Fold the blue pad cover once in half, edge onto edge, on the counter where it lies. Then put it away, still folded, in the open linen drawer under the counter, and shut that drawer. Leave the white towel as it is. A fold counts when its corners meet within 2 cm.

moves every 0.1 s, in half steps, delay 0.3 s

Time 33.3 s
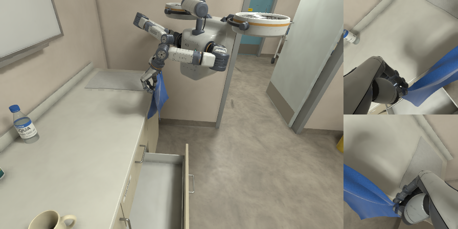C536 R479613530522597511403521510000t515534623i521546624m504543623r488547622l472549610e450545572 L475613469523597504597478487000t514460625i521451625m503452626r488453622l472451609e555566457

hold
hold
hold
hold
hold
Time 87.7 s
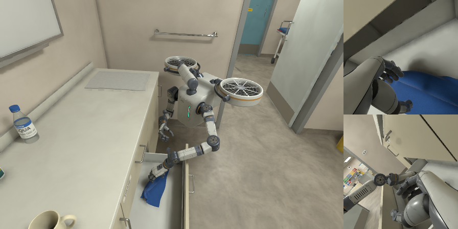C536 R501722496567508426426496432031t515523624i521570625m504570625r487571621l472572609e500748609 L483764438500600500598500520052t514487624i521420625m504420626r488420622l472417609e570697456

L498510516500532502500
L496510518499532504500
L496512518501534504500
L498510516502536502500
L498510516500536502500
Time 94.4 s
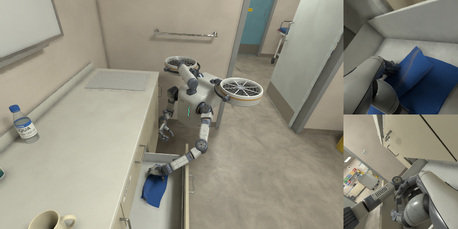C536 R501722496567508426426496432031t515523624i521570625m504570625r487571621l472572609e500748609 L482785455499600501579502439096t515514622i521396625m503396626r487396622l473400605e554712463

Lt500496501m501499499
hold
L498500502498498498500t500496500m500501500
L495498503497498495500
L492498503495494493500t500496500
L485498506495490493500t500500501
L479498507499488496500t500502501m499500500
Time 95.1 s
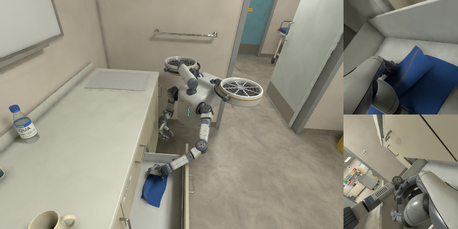C536 R501722496567508426426496432031t515523624i521570625m504570625r487571621l472572609e500748609 L481785455499600501580501440096t515510623i521396625m505395625r487396622l472397603e555711463

L477500507500486498500
L475502507500484500500
L475500509500484500500
L475500509500482500500m500499500
L475502509500482500500
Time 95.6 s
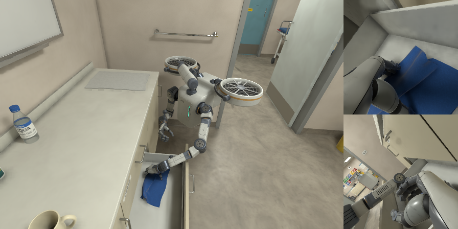C536 R501722496567508426426496432031t515523624i521570625m504570625r487571621l472572609e500748609 L477784457504600498585496447096t515510624i521396625m504397625r487396622l472397603e552710463

L475502509500484500500
L477502507500484498500
L481502505500486498500
L487502504498490500500
L494502503
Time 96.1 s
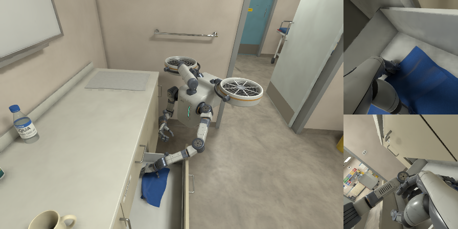C536 R501722496567508426426496432031t515523624i521570625m504570625r487571621l472572609e500748609 L471784459504600499592496460096t515510624i521396625m504396625r487396622l472397603e549710464

hold
hold
Lm500499501
L502500500t500495500i500505500m500504500r500504500l500503502
L504494501m500505500
L510488499t500494500i500505500r500504500l500503502e510486489
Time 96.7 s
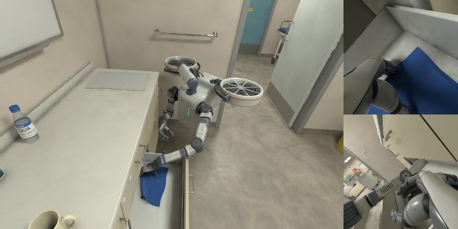C536 R501722496567508426426496432031t515523624i521570625m504570625r487571621l472572609e500748609 L467784460504600499595496469096t515510624i521396625m504396625r487396622l472397603e547710464

L515480492500496498500i500504500m500505500r500504500l500502501e518482486
L520478485502488498500t500491501i500505501m500503500r500508500l500506503e524482485
L520482472502480498500t499496500i500505500m500504500r500504500l500504502e524478485
L520490460501472496500t500495500i500503500m500502500r500506500l500504502e520482489
L518494454501468496500t500483500i500509500m500505500r500505500l500503501
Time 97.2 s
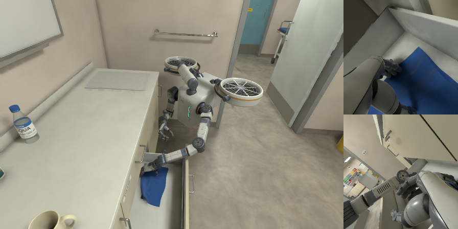C536 R501722496567508426427496432031t515523624i521570625m504570625r487571621l472572609e500748609 L469781459505600499596495471084t516502624i521404625m504403625r487402622l472402606e550708462

L518498454501466496500t500495500i500504500m500505500l500504501
L517498450501464496500t500499500i500504500m500505500r500504500l500504501
L517498450501464496500t500501500i500504500m500505500r500505500l500506501
L519500452499466496500m500505500
L517500452499466496500t500497500i500504500m500505500r500505500l500505500
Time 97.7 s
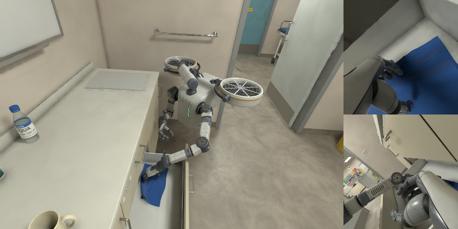C536 R501722496567508426426496432031t515523624i521570625m504570625r487571621l472572609e500748609 L474779449508600501600493495062t515488625i521413626m504408625r487410622l472409608e555704459

L517500450501466496500t500497500i500504500m500505500r500505500
L517502452501466496500m500505500
L513506461500474498500t500492499i500505500m500503500
L510512471500480498500t501480497i500511499m500505499
L507520481500488498500t500501500i500499500m500501500
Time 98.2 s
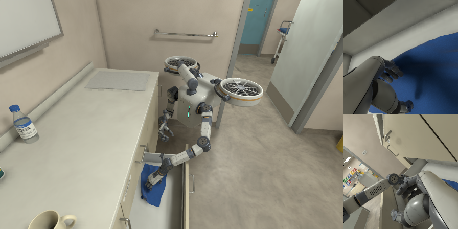C536 R501722496567508426426496432031t515523624i521570625m504570625r487571621l472572609e500748609 L480779434511599504594488531055t515488625i521419626m504417625r488418622l472417609e557702458

L504524486498492500500
L501520492
L501514494500498500500
L506506497502498498500
L516504500503498496500
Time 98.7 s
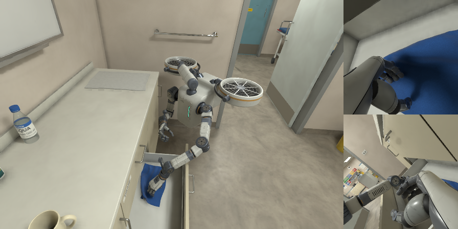C536 R501722496567508426426496432031t515523624i521570625m504570625r487571621l472572609e500748609 L482782428511599506589487544046t515482624i521422626m504420625r488419622l472417609e555703459

L526504500503496492500e513488496
L534504501503494490500e513486492
L536504501506494489500
L538504501506494489500
L540504501506494489500
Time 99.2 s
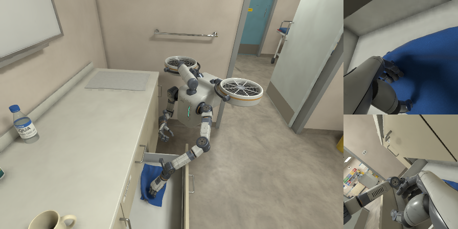C536 R501722496567508426426496432031t515523624i521570625m504570625r487571621l472572609e500748609 L485783428513599507587485546052t515487625i521419626m504420625r488419622l472417609e556703459

L538504503506496489500
L530504502505496491500i500501500
L524504501
L516506502
L508506503503500496500m499499501
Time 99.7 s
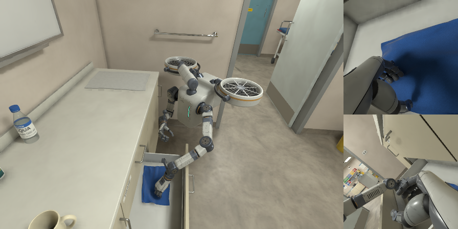C536 R501722496567508426426496432031t515523624i521570625m504570625r487571621l472572609e500748609 L493783428519597512584478550052t515487625i521419626m504420625r488419622l472417609e561700458

hold
hold
L504502503500502498500t500499500i500501500m500501500r500504500l500505500
L503496505
L503486505498504500500t500492499i500504499m500503499r500505500l500505500
L501476506498506502500t500497500i500503500m500503500r500501500l500499500
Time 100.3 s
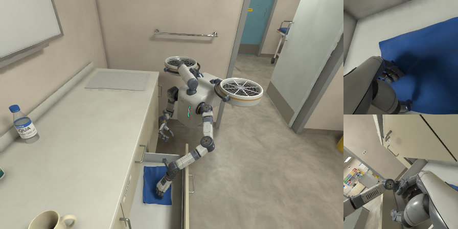C536 R501722496567508426426496432031t515523624i521570625m504570625r487571621l472572609e500748609 L496782428521597514582475551052t515487625i521420625m504420626r488419622l472417609e562700457

L499466508497506506500t500489499i500506500m500504500r500503500l500503500
R498500500 L499456508497506510500t500500501i500502500m500502500r500500499l501500500
R498496500 L501446506494506513500t500493499i500503499m500502499r500505500l500505500
R498494500 L503438506490506517500t500502500i501500500m500501500r500501500l501500500
R498492498 L505428505487504522500t500502500i500500501m500501500r500499500l500499500
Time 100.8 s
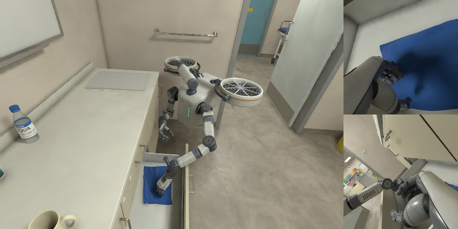C536 R501722496567508426427496432031t515523624i521570625m504570625r487571621l472572609e500748609 L496778429520597511585477548042t515480624i521424625m504423625r488424622l472422609e566697456

R498490498500498500500 L506420503486502526500t500502501i500498501m500499501r500499500l500499500e562470504
R498488498 L506416503486502528500t500494500i500502500m500501500l500501500
R498490498 L506416503486504528500t500498500i500504500m500503500r500503500l500503500
R498490498500498500500 L508416503486502528500t500491498i500507499m500504499r500502500
R496488497 L506414503486502528500t500501500i500503500m500504500r500503500l500503500
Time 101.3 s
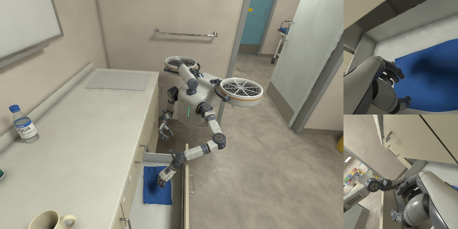C536 R501720496568508427427496432031t515523624i521570625m504570625r487571621l472572609e499748607 L496760430502600500589498546039t515480624i521425626m504425625r488426622l473423609e580691456

R496490499 L506416503486502528500t500495499i500502500m500501500
R498490500500498500500 L506418501486502528500t500504501i500499501m500501501l500501500
R498490498 L506428503486502526500m500501500
R498492498 L506440503489502523500
R498494500 L504456501492502515500t500501500
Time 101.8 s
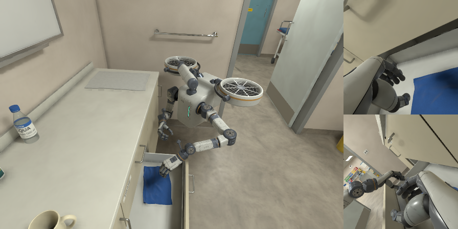C536 R500717495569508428428496431031t515523624i521570625m504570625r487571621l472572609e498748605 L497736430475596487586529542028t515474624i521430625m504429625r488429622l473427609e596686461

R498496500 L502472500495502509500i500500499
L500488500
L500496500500500502500
hold
hold
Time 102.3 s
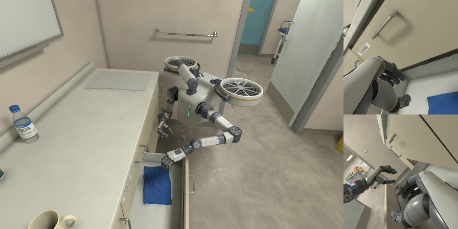C536 R500715495569508428428496430031t515523624i521570625m504570625r487571621l472572609e496748604 L497721430458588479580547537031t515476624i521430626m504430625r488430622l473428609e603684465

L510502503500500502500i500499500r500501500l500501500
L521502507499502504500t500494499i500502500m500501500r500502500l500502500
L537500511497502506500t500498500m500502500
L550500517497502508500t501491498i500504499m500503499r500502500l500502500
L567500523496504512500t500501500i500502500m500502500
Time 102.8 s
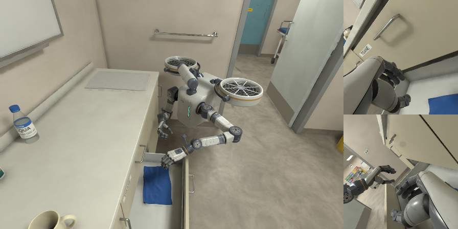C536 R500715495569508428428496430031t515523624i521570625m504570625r487571621l472572609e496748604 L498720430456587478579549536031t515476624i521430625m504430625r488430622l472428609e604684465

L581500527496504514500t500492498i500503499m500502499r500502500l500502500
L589500530496504514500t499503501i500501501m500501501
L587502528496504514500t500492499i500503500m500502500e549448571
L554502518497504510500t500504502i500500501m500500501e523460541
L515500506t500504501e506488513
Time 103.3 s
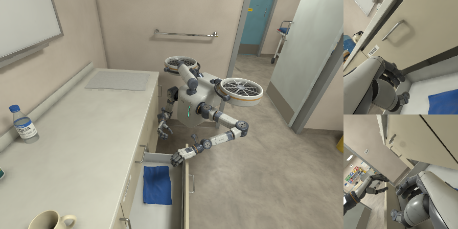C536 R500715495569508428428496430031t515523624i521570625m504570625r487571621l472572609e496748604 L513720435448582477576557532021t516470623i521433625m504433625r488433622l472431609e618680477

L504500503t500504501r500501500l500501500e503502505
L535500511499502504500t500501500i500501500m500501500
L572502522496504512500i500501500r500502500l500502500
L585506528494504513500t500495499i500503499m500502499e524472562
L581512527494504513500t500498500i500502500m500503500r500502500l500502500e521490555
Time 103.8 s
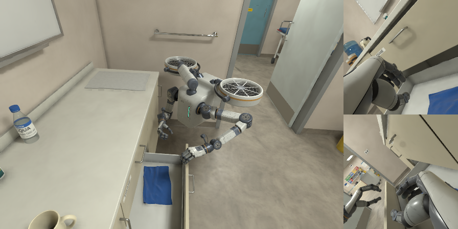C536 R500715495569508428428496430031t515523624i521570625m504570625r487571621l472572609e496749603 L525720439442578476572563529022t515471624i521434625m504434626r488434622l472432609e625674488

L566528521496504512500t500492498i500504499m500502499e513504534
L552546515499502510500t500500501i500502500m500502500r500502500l500502500
L537566509499502506500t501493498i500503499m500502499
L520578503t500502501i500500501m500502501l500502500
L510588499500500500500t500495499i500502500m500501500r500501500
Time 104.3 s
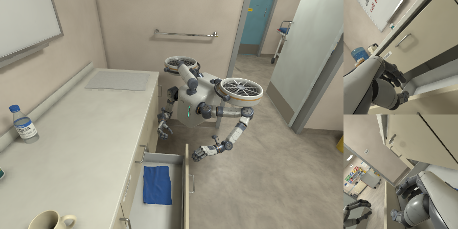C536 R500715495569508428428496430031t515523624i521570625m504570625r487571621l472572609e496748604 L545722446433570475566572524015t515467624i521437625m504437625r488436621l472434609e631669501

L506590499t499504501i500500501
L502578498
L500564498i500499500e473522448
L502546500e476510456
L502532500e480506469
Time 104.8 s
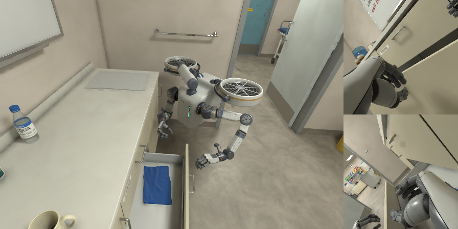C536 R500715495569508428428496430031t515523624i521570625m504570625r487571621l472572609e496749604 L551743447430567476563574523009t515464624i521440625m504439625r488438621l472436609e629679493

L500514498
L500506500
hold
hold
L494498499
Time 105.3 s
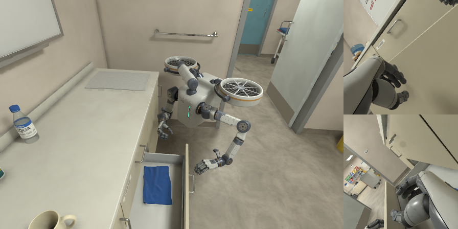C536 R500715495569508428428496430031t515523624i521570625m504570625r487571621l472572609e496749604 L551754447430568476564574523013t515468624i521439625m504439625r488438621l472437609e623682483

L488498500e491498493
L477500503e488500486
L469502504e487502480
Re500498502 L459500502e483500477
L453498502e483504475
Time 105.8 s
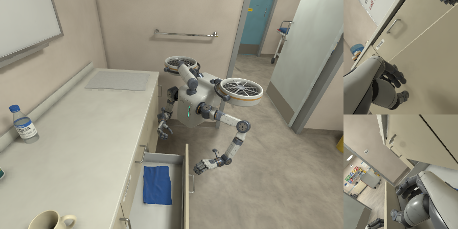C536 R500715495569508428428496430031t515523624i521570625m504570625r487571621l472572609e496748604 L549754447431568476564574523013t515468624i521439625m504439625r488438621l472437609e623682483

L449500503e481508475
R500498500 L443498502500502500500e477510473
L435500505500504500500
L425500506500504500500i500494502
L423500506500506502500i501493502
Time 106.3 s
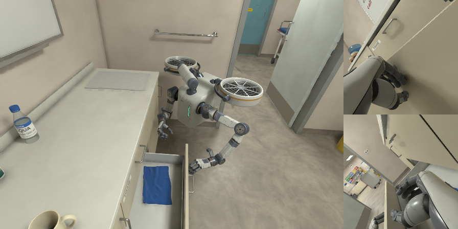C536 R500715495569508428428496430031t515523624i521570625m504570625r487571621l472572609e496748604 L538754448431568475564574523011t515468624i521443624m504439625r488438621l472437609e618683477

L421500505500506502500
L419498505500506502500i501492502e458522470
L417498505500506502500e457528474
L419498505500506502500i501491503m500500501e453524473
L419498505502506502500
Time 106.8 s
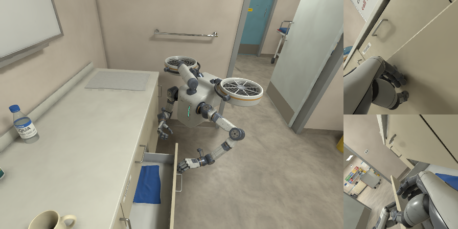C536 R500715495569508428428496430031t515523624i521570625m504570625r487571621l472572609e496748604 L518754449429567478564574520012t515468624i521442624m504439625r488438621l472437609e609687469

L419496505500506502500i501491502
L417496505500506502500i501492502
L419496505500506502500i501491502
L417496503500506502500
L417496503500506502500
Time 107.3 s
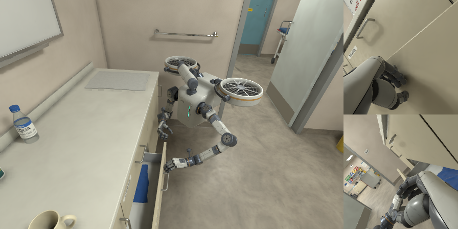C536 R500715495569508428428496430031t515523624i521570625m504570625r487571621l472572609e496748604 L497755450427566483564575517013t515468624i521440625m504439626r488438621l472437609e596694462

L421496503500506502500
L427496504
L435498503500502502500e444508494
L445498503500502502500i500492502
L455496502
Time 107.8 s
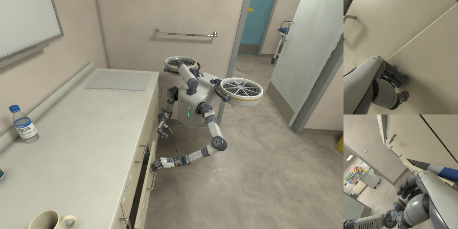C536 R500715495569508428428496430031t515523624i521570625m504570625r487571621l472572609e496748604 L476755452426566487564575514013t515468624i521439625m504439626r488438621l472437609e581699458

L466496501
L474498498
L480502501i501492501
L482504502m500499500
Li501487503m500497501
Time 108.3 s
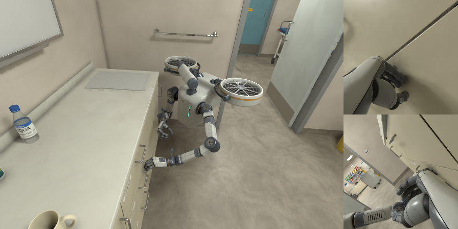C536 R500715495569508428428496430031t515523624i521570625m504570625r487571621l472572609e496748604 L464754452425565488564576514012t515468624i521441625m504439626r488438621l472437609e570701457

Li501485504m500495501
Li501483504m500494502
Li501482504m500493502
Lt500506500i501475503m500486502r500494500l500494500
L495502503i501472503m500484502l500493500
L506498501i501471503m500483503r500495500
L522486499t500508500i501467500m501480501r500491500l500492500
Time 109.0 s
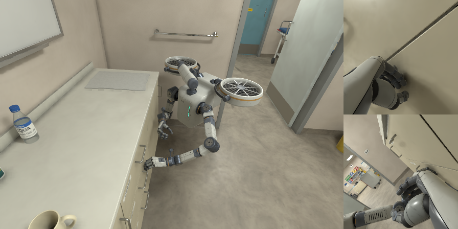C536 R500715495569508428428496430031t515523624i521570625m504570625r487571621l472572609e496748604 L463754452425564487563576514009t515468624i521444624m504443624r488438621l472437609e569702457

L545476496t501505500i501471500m501485501r500494500l500495500
L565476495t501512500i501470496m500491499r500488500l500489500
L577480494t500509500i500496499m499500500r500492500l501492500
L575480496i499512501m499503500
L563484497i499518502l500498500
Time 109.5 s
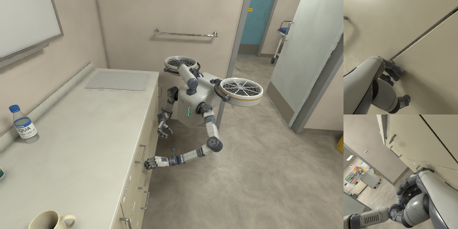C536 R500715495569508428428496430031t515523624i521570625m504570625r487571621l472572609e496748604 L470752452425565488563576514047t515477624i521411625m505419626r488427622l472426609e575699457

L545490496t500501500
L531494498i500505500
L514496500
hold
hold
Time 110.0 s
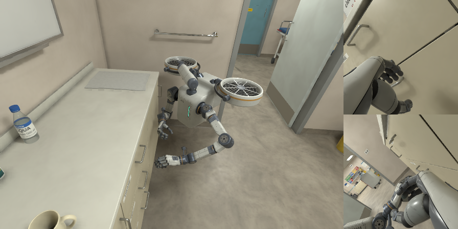C536 R500715495569508428428496430031t515523624i521570625m504570625r487571621l472572609e496748604 L486747451425565487564576514053t515486624i521417625m504419626r488419622l473417609e592694460

hold
hold
hold
hold
hold
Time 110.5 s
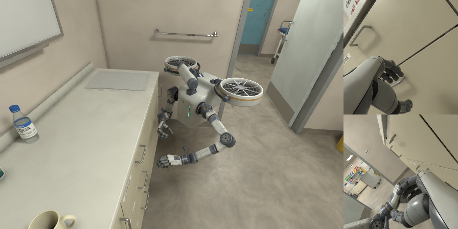C536 R500715495569508428428496430031t515523624i521570625m504570625r487571621l472572609e496748604 L489747451425565488564576514052t515486624i521419625m504420626r488419622l472417609e593693460

hold
hold
hold
hold
hold
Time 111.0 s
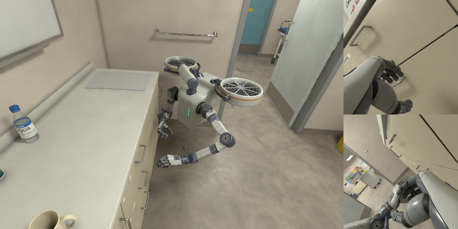C536 R500715495569508428428496430031t515523624i521570625m504570625r487571621l472572609e496748604 L489747451425565488564576514052t515486624i521419625m504420626r488419622l472417609e593693460

done
